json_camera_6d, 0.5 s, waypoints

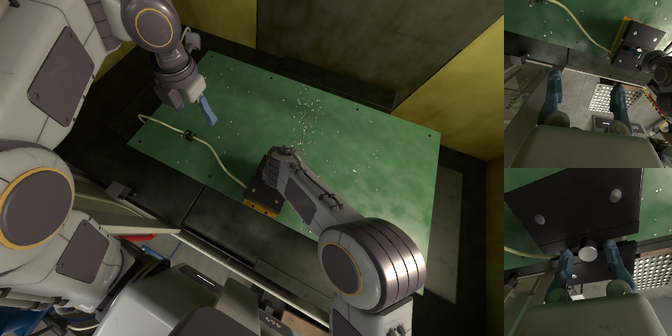R 73 43 596, 0 36 93, 89 42 -16, 44. L -126 -124 371, 0 36 93, 89 42 -16, 72. Base. Camera 718, 0 -36 -93
{"right": {"position": [0.073, 0.043, 0.596], "rotation": [0.450, -0.831, 0.326, 0.893, 0.420, -0.162], "gripper": 0.044}, "left": {"position": [-0.126, -0.124, 0.371], "rotation": [0.450, -0.832, 0.324, 0.893, 0.419, -0.163], "gripper": 0.072}, "base": [0.000, 0.000, 0.000]}

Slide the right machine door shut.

{"right": {"position": [0.090, 0.047, 0.539], "rotation": [0.450, -0.832, 0.324, 0.893, 0.419, -0.163], "gripper": 0.054}, "left": {"position": [-0.126, -0.124, 0.371], "rotation": [0.450, -0.832, 0.324, 0.893, 0.420, -0.163], "gripper": 0.072}, "base": [0.000, 0.000, 0.000]}
